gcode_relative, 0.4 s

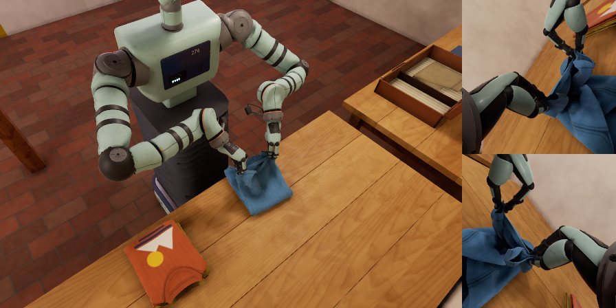R 443 -29 908, 22 6 -97, 94 24 23, 0, tips 11 28 105, 18 38 104, 3 39 106. L 458 90 908, 19 -11 -97, -85 48 -22, 1, tips 13 -28 104, 18 -41 105, 4 -42 106. Base. Camera 880 -405 1713, -49 38 -78, 61 79 0

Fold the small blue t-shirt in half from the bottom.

T1 G91 G1 X-30.3 Y4.5 Z-28.2 A0.6 B-3.7 C0.0 S0.4
T2 G91 G1 X-30.5 Y5.4 Z-28.0 A-1.8 B-3.1 C-0.4 S0.0
